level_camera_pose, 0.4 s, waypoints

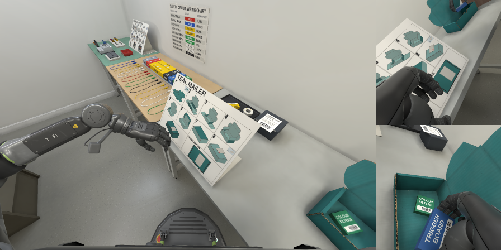R 537 433 -54, -14 99 2, 12 0 99, 75, tips 15 2 124, 21 92 125, 4 92 125, -13 91 122, -28 89 109. L -111 416 253, 26 96 0, -96 26 1, 38, tips 15 -20 124, 21 -73 125, 4 -73 125, -12 -73 121, -28 -75 109. Base. Camera 1383, 0 74 67, 100 0 0
R634608236486599502512500599075t500500500i500500500m500500500r500500500l500500500 L472604313526596500404526501038t500500500i500500500m500500500r500500500l500500500 B500500500

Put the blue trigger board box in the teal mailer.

R634612236486599502512500599060t500515500i500492500m500496500r500497500 Lr500501500l500501500
